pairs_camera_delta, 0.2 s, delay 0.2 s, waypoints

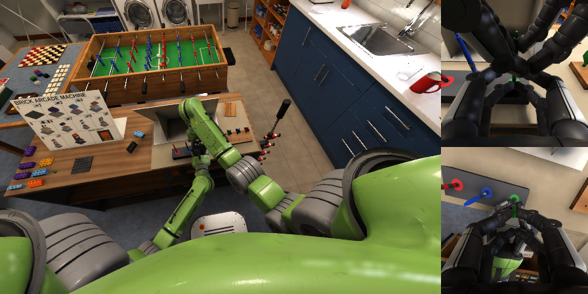R -110 -16 771, 0 49 87, 89 -39 22, 1, tips 18 -9 147, 18 8 147, -18 6 146, -18 -6 147. L -117 5 824, -17 -63 75, 98 -16 9, 3, tips 18 10 147, 18 -10 147, -18 -7 146, -18 6 146. Base. Camera 1550, 0 -49 -87

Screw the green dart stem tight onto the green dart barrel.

R: position x=-17 y=-1 z=+0 rotation rx=-0.2 ry=+28.3 rz=+49.7 grip=-1 thumb thumb_x=+0 thumb_y=+10 thumb_z=-4 index index_x=+0 index_y=-12 index_z=-6 middle middle_x=+0 middle_y=-10 middle_z=-6 ring ring_x=+0 ring_y=+12 ring_z=-6 | L: position x=+0 y=+0 z=+0 rotation rx=+0.2 ry=-0.2 rz=-0.4 grip=-3 thumb thumb_x=+0 thumb_y=-5 thumb_z=-2 index index_x=+0 index_y=+9 index_z=-4 middle middle_x=+0 middle_y=+5 middle_z=-2 ring ring_x=+0 ring_y=-5 ring_z=-3 | base forward=+0 left=+0 turn_left=+0.0
